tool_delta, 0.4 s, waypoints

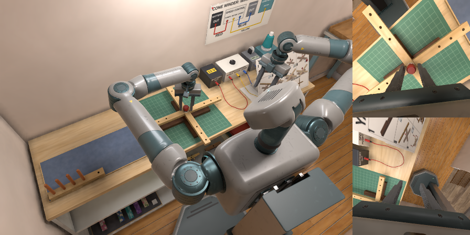R 450 852 833, -11 99 -9, 64 0 -77, 60. L 78 1001 823, 0 100 0, -100 0 1, 45. Base. Camera 1101, 2 80 60, 100 -3 0

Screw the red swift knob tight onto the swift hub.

R499500500 L500501500500500388500 B500500500
